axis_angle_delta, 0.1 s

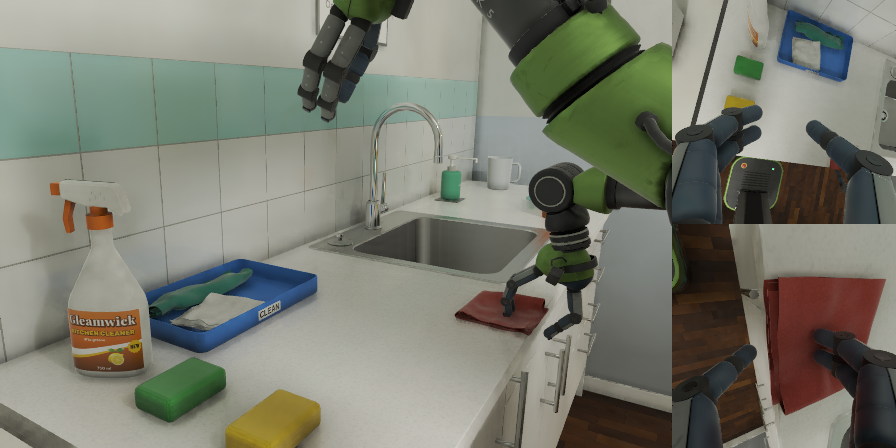R 460 -283 4, 39 2 -92, 92 5 39, 57, tips 0 -37 146, 12 37 147, -12 37 146. L 603 132 380, 46 -12 -88, 14 -97 21, 44, tips 0 31 145, 12 -30 147, -12 -30 147. Base. Camera 282 627 381, 52 -82 -24, -84 -54 1

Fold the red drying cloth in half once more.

right position: -0.4 0.0 0.1; rotation: 0.14 -0.98 0.15 3.3; gripper: 4.1; thumb: 0.0 1.1 0.0; index: 0.0 -1.2 0.0; middle: 0.0 -1.2 0.0
left position: 0.0 0.0 0.0; gripper: 4.5; thumb: 0.0 0.0 0.0; index: 0.0 0.0 0.0; middle: 0.0 0.0 0.0
base: 0.0 0.0 0.0
